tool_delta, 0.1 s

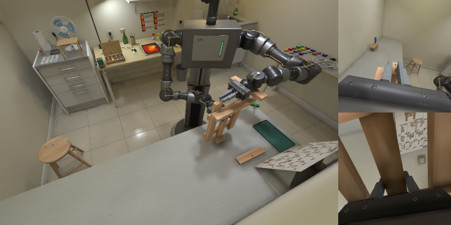R 343 724 633, 50 -2 -86, 86 -1 50, 48. L 266 522 588, -87 25 -42, -44 0 90, 14. Base. Camera 975, -1 73 69, 100 2 0

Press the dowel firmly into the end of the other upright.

R505502500500501499490 L504497499500496500499 B500500500
